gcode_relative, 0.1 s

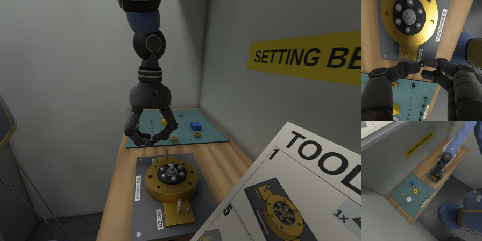R 549 -242 88, 0 1 -100, -98 22 0, 4, tips 0 -15 159, 15 14 161, -15 10 159. Camera 394 -649 328, 49 79 -37, 86 -51 5

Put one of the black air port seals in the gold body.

G91 G1 X-3.3 Y-13.8 Z-2.1 A-0.2 B0.1 C1.5 S0.5
